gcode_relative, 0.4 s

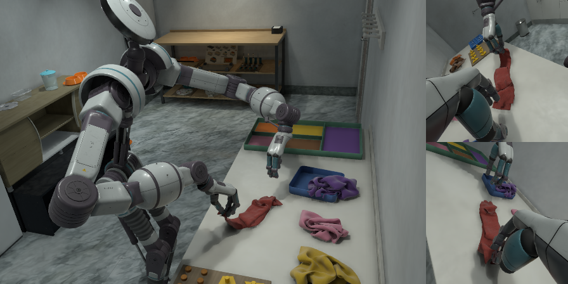R 446 -240 84, 0 0 -100, 87 50 0, 0, tips 23 53 150, 32 69 154, 6 67 152. L 629 37 118, 0 0 -100, 24 97 0, 55, tips 21 -20 153, 30 -96 155, 6 -95 155. Base. Camera 716 -1452 1024, -21 87 -45, 98 20 -7

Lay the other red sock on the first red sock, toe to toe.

T1 G91 G1 X30.3 Y21.4 Z21.3 A0.2 B-0.2 C4.5 S0.0
T2 G91 G1 X0.0 Y0.0 Z0.0 A0.0 B0.0 C0.0 S54.8
